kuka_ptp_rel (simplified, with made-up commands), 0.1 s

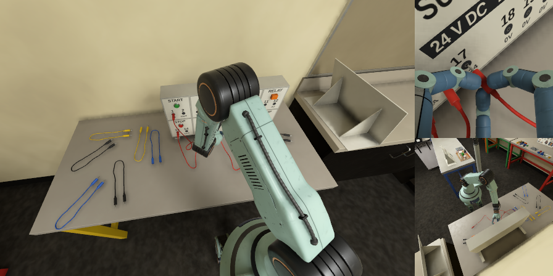R joints -22 52 115 -121 49 -55, 563 60 67, 70 -41 -59, -72 -38 -58, 10, tips 0 -12 132, 12 6 132, -12 6 132. Torso joints 320. Base. Head -9 54. Camera 40 199 762, 58 -9 -81, -15 -99 0

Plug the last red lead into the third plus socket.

PTP_REL {A1 -0.27, A2 0.39, A3 -0.95, A4 1.79, A5 -0.32, A6 -1.68}
GRIP(0.0)
